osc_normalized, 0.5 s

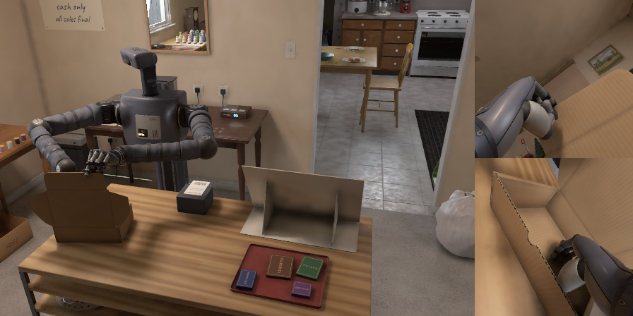R 612 -83 16, 3 2 -100, 76 65 4, 30, tips 13 30 121, 20 75 125, 4 75 124, -12 78 122, -28 80 109. L 720 44 292, 93 -4 -37, -37 1 -93, 0, tips 21 -44 80, 17 -49 125, 6 -43 74, -10 -40 66, -22 -38 60. Base. Camera 1845 807 945, -88 -20 -43, -21 98 -3

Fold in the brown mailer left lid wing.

[0.000, 0.000, 0.000, 0.000, 0.000, 0.000, 0.08, 0.000, 0.000, 0.000, 0.000, 0.000, 0.000, 0.000, 0.000, 0.000, 0.000, 0.000, 0.000, 0.000, 0.000, 0.000, -0.416, -0.063, -0.151, 0.004, -0.004, -0.001, 1.00, 0.000, 0.000, 0.000, 0.000, 0.008, 0.000, 0.000, 0.000, 0.000, 0.000, 0.000, 0.000, 0.000, 0.000, 0.000, 0.000, 0.000, 0.000]
